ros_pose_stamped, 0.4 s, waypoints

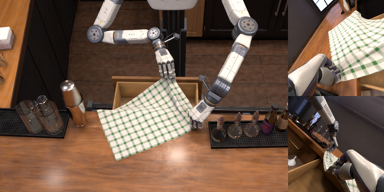R 474 2 1101, 55 20 -81, 76 28 59, 0, tips 17 40 125, 21 55 127, 5 52 126, -13 47 122, -28 49 109. L 722 117 1068, 0 0 -100, -58 81 0, 2, tips 15 -35 125, 21 -51 126, 4 -52 126, -12 -48 122, -28 -50 110. Base. Camera 1639 40 2453, -61 -10 -79, -7 100 -7
right_pose: {position: {x: 0.4741, y: 0.0015, z: 1.1005}, orientation: {x: 0.543, y: 0.780, z: 0.254, w: 0.177}}
right_gripper: {position: 0.0000}
right_thumb: {thumb_x: 0.0166, thumb_y: 0.0405, thumb_z: 0.1247}
right_index: {index_x: 0.0213, index_y: 0.0548, index_z: 0.1269}
right_middle: {middle_x: 0.0051, middle_y: 0.0518, middle_z: 0.1260}
right_ring: {ring_x: -0.0125, ring_y: 0.0470, ring_z: 0.1220}
right_little: {little_x: -0.0279, little_y: 0.0493, little_z: 0.1093}
left_pose: {position: {x: 0.7219, y: 0.1168, z: 1.0678}, orientation: {x: -0.305, y: 0.953, z: 0.001, w: 0.000}}
left_gripper: {position: 0.0018}
left_thumb: {thumb_x: 0.0147, thumb_y: -0.0350, thumb_z: 0.1254}
left_index: {index_x: 0.0214, index_y: -0.0511, index_z: 0.1259}
left_middle: {middle_x: 0.0038, middle_y: -0.0524, middle_z: 0.1259}
left_ring: {ring_x: -0.0125, ring_y: -0.0480, ring_z: 0.1220}
left_little: {little_x: -0.0278, little_y: -0.0497, little_z: 0.1096}
base: {forward: 0.0000, left: 0.0000, turn_left: 0.000}

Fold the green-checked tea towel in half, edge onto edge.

right_pose: {position: {x: 0.4745, y: 0.0015, z: 1.1004}, orientation: {x: 0.547, y: 0.777, z: 0.257, w: 0.180}}
right_thumb: {thumb_x: 0.0190, thumb_y: 0.0718, thumb_z: 0.1089}
right_index: {index_x: 0.0192, index_y: 0.0324, index_z: 0.1172}
right_middle: {middle_x: 0.0051, middle_y: 0.0420, middle_z: 0.1208}
right_ring: {ring_x: -0.0125, ring_y: 0.0468, ring_z: 0.1219}
right_little: {little_x: -0.0278, little_y: 0.0493, little_z: 0.1094}
left_pose: {position: {x: 0.7192, y: 0.1174, z: 1.0858}, orientation: {x: -0.305, y: 0.952, z: 0.001, w: 0.000}}
left_gripper: {position: 0.0000}
left_thumb: {thumb_x: 0.0176, thumb_y: -0.0624, thumb_z: 0.1143}
left_index: {index_x: 0.0196, index_y: -0.0368, index_z: 0.1195}
left_middle: {middle_x: 0.0047, middle_y: -0.0448, middle_z: 0.1216}
left_ring: {ring_x: -0.0124, ring_y: -0.0472, ring_z: 0.1219}
left_little: {little_x: -0.0276, little_y: -0.0500, little_z: 0.1094}
base: {forward: -0.0001, left: -0.0006, turn_left: 0.000}
